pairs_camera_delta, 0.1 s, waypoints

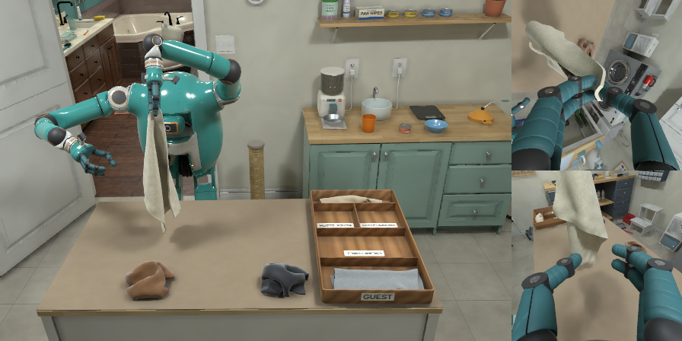R -537 -14 1685, 85 48 -23, -45 45 -77, 41, tips 0 -29 146, 12 28 147, -12 28 147. L -332 -190 1543, 4 99 -11, 27 -11 -96, 0, tips 0 9 144, 12 -8 145, -12 -8 145. Base. Camera 1878, -3 -87 -48

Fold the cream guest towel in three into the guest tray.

R: position x=+3 y=-2 z=+2 rotation rx=+0.1 ry=+1.3 rz=+0.8 grip=-1 thumb thumb_x=+0 thumb_y=+0 thumb_z=+0 index index_x=+0 index_y=+0 index_z=+0 middle middle_x=+0 middle_y=+0 middle_z=+0 | L: position x=+0 y=+0 z=+0 rotation rx=-0.1 ry=-3.6 rz=+0.2 grip=-1 thumb thumb_x=+0 thumb_y=-18 thumb_z=-11 index index_x=+0 index_y=+14 index_z=-6 middle middle_x=+0 middle_y=+14 middle_z=-7 | base forward=+0 left=+0 turn_left=+0.0
